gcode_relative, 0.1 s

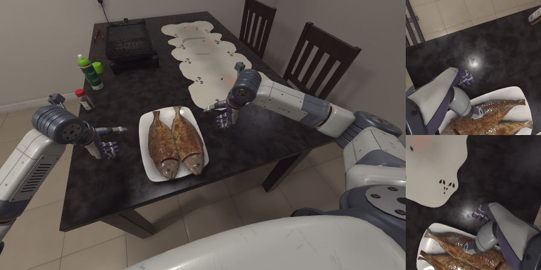R 559 -216 101, 45 66 -60, -1 -67 -74, 70, tips 15 4 124, 21 89 125, 4 89 125, -12 90 121, -28 92 108. L 555 146 104, 42 -67 -62, 0 -68 73, 70, tips 15 -4 124, 21 -89 125, 4 -90 125, -13 -90 121, -28 -91 108. Camera 121 -24 575, 59 -20 -79, -32 -95 0

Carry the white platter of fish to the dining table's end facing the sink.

M2
